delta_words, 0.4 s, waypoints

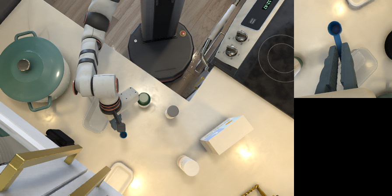R -112 812 30, 2 86 -50, -74 -33 -59, 11. Camera 936, 0 99 16, 100 0 0

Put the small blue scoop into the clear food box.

R left 49 up 5 away 36 tipaway 9 ccw 18 tipleft 17 close 10
